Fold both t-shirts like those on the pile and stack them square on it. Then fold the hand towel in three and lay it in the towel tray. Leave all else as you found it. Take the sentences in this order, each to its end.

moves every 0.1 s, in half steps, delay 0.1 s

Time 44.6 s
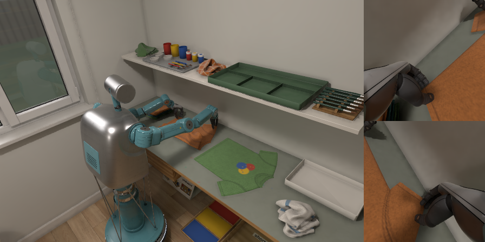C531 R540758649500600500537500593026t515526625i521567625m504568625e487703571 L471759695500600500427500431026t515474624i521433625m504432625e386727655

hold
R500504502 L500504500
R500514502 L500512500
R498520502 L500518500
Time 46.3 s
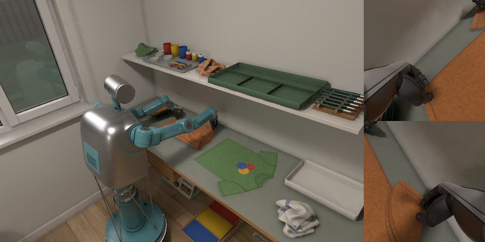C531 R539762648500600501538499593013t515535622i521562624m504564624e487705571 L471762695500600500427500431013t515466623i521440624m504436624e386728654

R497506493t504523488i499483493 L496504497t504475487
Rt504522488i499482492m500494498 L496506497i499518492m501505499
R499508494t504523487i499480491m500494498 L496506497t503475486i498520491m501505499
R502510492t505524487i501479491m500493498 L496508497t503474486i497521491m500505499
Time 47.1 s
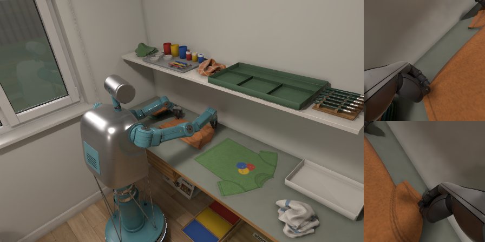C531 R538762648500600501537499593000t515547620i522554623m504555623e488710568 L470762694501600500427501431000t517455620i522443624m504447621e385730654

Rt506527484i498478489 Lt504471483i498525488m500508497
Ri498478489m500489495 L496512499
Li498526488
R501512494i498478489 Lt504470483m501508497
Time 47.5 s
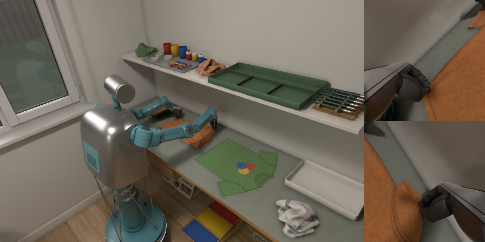C531 R538762647500600501537499593000t514547620i522554624m504554623e488711567 L470762693501600500427501431000t516455621i522443624m504448622e384730654

Rt506528483i498477488 Lt504470482
R501512494m502489495 Lt504469482i498526487m501508496
Li498527487
hold
L496512499t505468481m501509496
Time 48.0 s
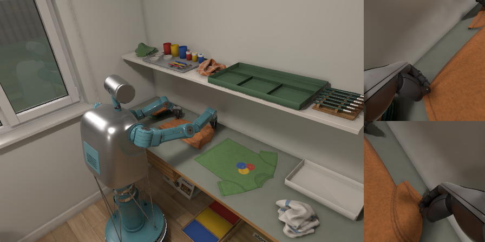C531 R538762647500600501537499593000t515547620i521554624m505554624e488711567 L470762693501600500427501431000t516456622i521443625m504449623e384730654

R500504492500502500500 L496510499502500502500i498527486
R496492489502504498500 L494504497502500500500t505467481
R492476488505508497500 L493496495505502497500
R488460487509512496500t506529483 L493488496507502495500t504467480i497527486
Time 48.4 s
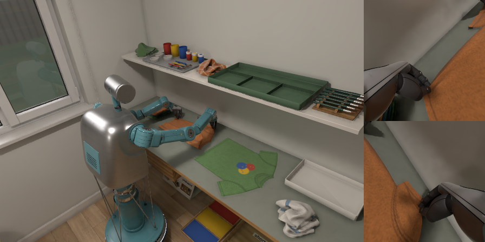C531 R538761646501600503539497592000t515547620i521554624m505554624e488715564 L469762693502600502427503431000t517456622i522444625m506449623e384731654

R483456482511512496500 L493484496509500494500t504467480i497528486m499510495
R484460478511512496500i498477488 L493482493508500491500
R480468476511514494500m500488494 L493486493510500490500t504466480
R474472475512516492500t506529482 L491490492510500490500i498529485
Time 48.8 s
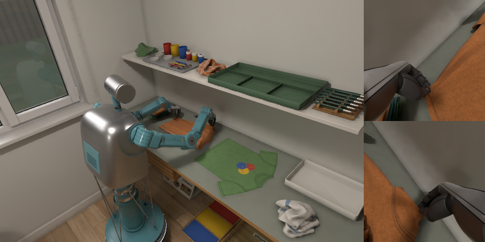C531 R535752642506599510547488587000t515547621i521554624m505554624e489723555 L468758692508599508427511432000t516456622i521444626m503451623e380733654

R467476471514518491500i498476487 L490492490511500488500
R464476466514518491500t506530482 L488494489513500486500
R462480464514518491500 L486494487513500486500
R463484462514520489500 L484494487513500488500t505466479
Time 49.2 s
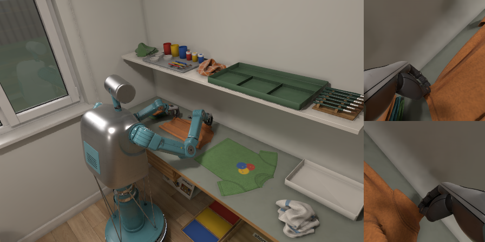C531 R528746636514597519557476579000t515547621i521554624m505554624e487733545 L466756690517597517429524434000t516456623i521444626m502451623e374738653

R462488464514520489500 L484496487513500488500
R462492466512518490500 L485498485513500488500
R462498466512518490500 L485502485511500486500
R462506466511518488500m500487493 L484506487511500488500
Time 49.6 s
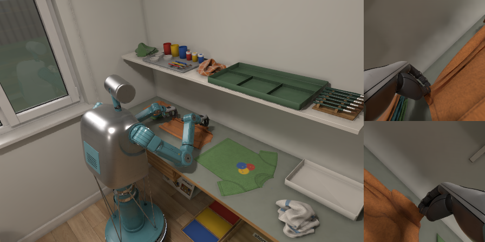C531 R521744629524594526564465568000t515547621i521554624m505555624e481742537 L464755688524594525431535436000t516455622i521443626m502451623e367743650

R463514468511518488500 L484508489511500488500
R463520468509516487500 L486508489513500488500
R465526471509516485500e456530465 L484510489513500488500
R465530471511516486500e452528464 L485512485511500488500
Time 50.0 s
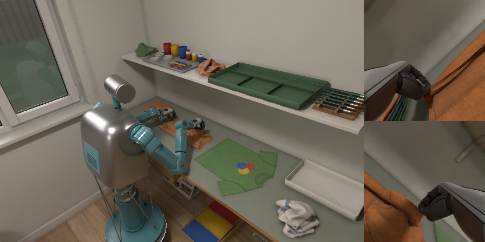C531 R513746622537588529568453555000t514547621i521554624m505555625e472749530 L460757685534588533435547440000t516455622i521443626m502451623e360747646

R469528473510516490500e453526468 L487512485510500490500
R474526479508512491500 L490510490508500491500
R484516487 L495506495505500495500
R493508495500502498500
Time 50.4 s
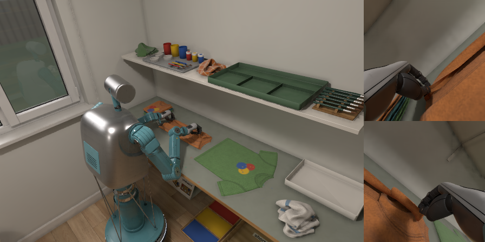C531 R507752617547583531569444545000t514547621i521554624m505555625e463755524 L458759683540583539439556443000t516455622i521443626m502451623e354751642

hold
hold
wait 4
L502502502
hold
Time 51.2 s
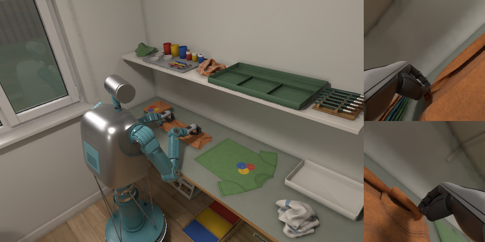C531 R507752616547583531569444545000t514547621i521554624m505555625e462755523 L458759683540583539439556444000t516455622i521443626m502451623e354751641

hold
hold
Rt506528484i498477488 L498498500t505467480i498529485
Rt504517491i498484493m499492496 L498498500500500498500t503478489i498521491m502504498
R498498498500502498500t502496500i499500499m499503499 L500496500t500500499i500504497m501493501
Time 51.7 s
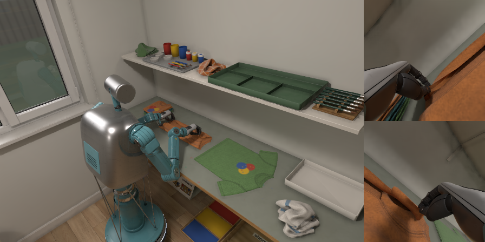C531 R507752616547583531569444545000t514547621i521554625m505555625e462755523 L458759683540583539439556444000t516455622i522443626m502451623e354751641

R497498495t501489503i501503500m500503500 L500494498t498507502i498500499m500492502
R495496493t503482504i503510501m501509501 L499490496500500498500t497515502i497494499m501487502
R495494493t503486503i502507501m500504501 L497488495t499512502i497497500m501493502
R494488491497498506500t501489501i500508501m500507501 L494482497495500505500t500510501i499493501m501493501
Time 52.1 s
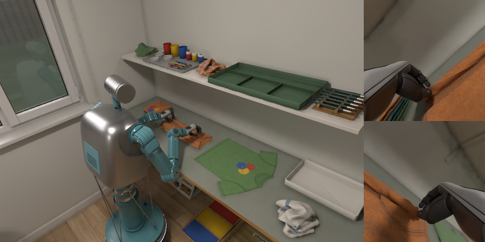C531 R506751615548582531569443544012t515534624i521561625m504561625e461755522 L458757683542582539440557444009t515465624i522441625m504440625e353751641

R492480488491494513500t500498500i500501500m500501500 L494474497490500510500t500502500i499497500m500498500e511482529
R489466486487492516500t499496500i500505500m500506500 L495464495485500513500t500506500i500493500m500494500
R487460485486492518500t499500500i500501500m500502500 L492456490484500517500t500501500i500498500m500499500
R489456486486490520500t500495500i500505500m500506500 L488450487484502517500t500506500i500494500m500494500
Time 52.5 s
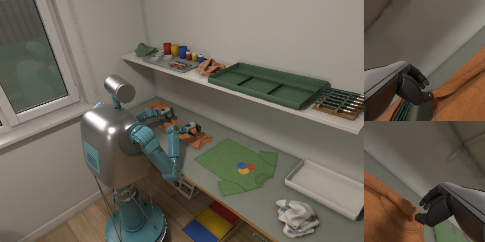C531 R504746612539588527572452551024t515527625i521566626m504566625e464754524 L456751681535588533436548440022t515472624i521435625m504435625e355748645

R495458485486490520500 L484450487482502517500
R508456481484492521500t500497500m500503500 L481448492482500519500
R521454476481492523500 L476446497479500522500
R533452468479492522500 L469442502479500522500
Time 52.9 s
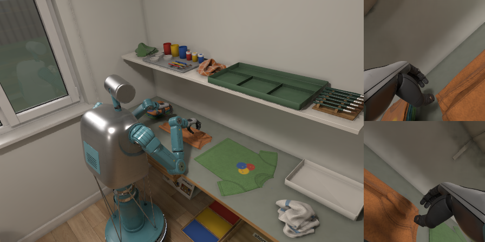C531 R503737608524595519574469560031t515523625i521570626m504571625e470750531 L452740679523595521431531435031t515476624i521430625m504430625e362743651

R538454461480492520500 L462442505479500522500
R536460464484492519500 L464450505484500519500
R530470471489494514500 L471462504487500514500
R517484485493498507500 L483480503492500509500
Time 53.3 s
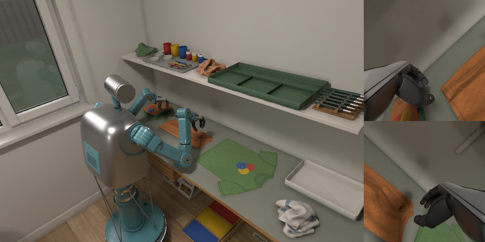C531 R509729601510599509573487567032t515523625i521570626m504571625e480742537 L445730679510599509427514433031t515476624i521430625m504430625e369735658

R505496495 L494492501
R500500500500500500500
hold
hold
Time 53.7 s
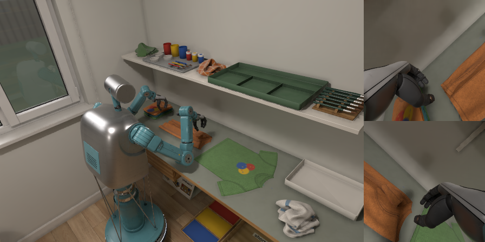C531 R511727599507600506573491568032t515523625i521570626m504571625e483740538 L443728679506600506427509432031t515476624i521430625m504430625e370732660

R506502503500492500500 L513500486500504500500
R511502506498484502500 L525500468500512500500
R515504509498476502500 L534504450500518502500
R512504511498470502500 L541506439499522504500
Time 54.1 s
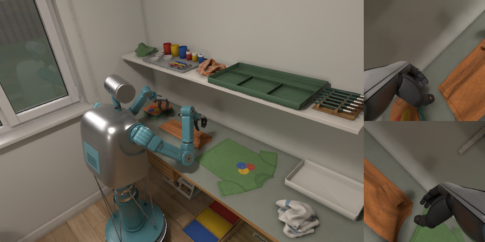C531 R513728600506600505567492573032t515523625i521570626m504571625e483739538 L446728675506600505423508436031t515476624i521430625m504430625e372732659

R514506513498466502500 L546508434497526504500
R516506513498464502500 L548508434497526504500
R516506513498466502500 L547508436497526504500e530490492
R516506513498466502500 L547506436498526502500e524480505
